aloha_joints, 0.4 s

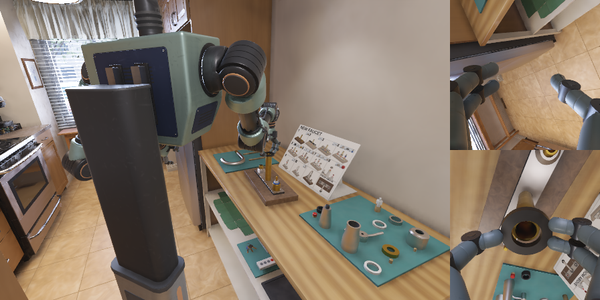R joints 36 -7 67 -7 -103 27, 596 -182 1052, -1 -2 -100, 91 -42 0, 47, tips 0 -32 131, 12 32 133, -12 32 133. L joints -23 19 120 0 -55 21, 459 327 1030, 69 13 -72, -71 -8 -70, 60, tips 0 39 145, 12 -38 147, -12 -38 146. Torso joints 935. Base. Camera -434 -426 1498, 84 40 -37, 42 -91 -5
[-0.393, 0.323, 2.099, 0.008, -0.957, 0.374, 0.48, 0.000, 0.039, 0.145, 0.012, -0.038, 0.147, -0.012, -0.038, 0.146, 0.632, -0.126, 1.162, -0.125, -1.804, 0.478, 0.37, 0.000, -0.032, 0.131, 0.012, 0.032, 0.133, -0.012, 0.032, 0.133, 0.935, 0.000, 0.000, 0.000]

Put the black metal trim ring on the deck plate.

[-0.393, 0.322, 2.099, 0.007, -0.958, 0.373, 0.48, 0.000, 0.039, 0.145, 0.012, -0.038, 0.147, -0.012, -0.038, 0.146, 0.628, -0.124, 1.140, -0.122, -1.778, 0.480, 0.26, 0.000, -0.020, 0.126, 0.012, 0.022, 0.130, -0.012, 0.022, 0.130, 0.935, 0.000, 0.000, 0.000]
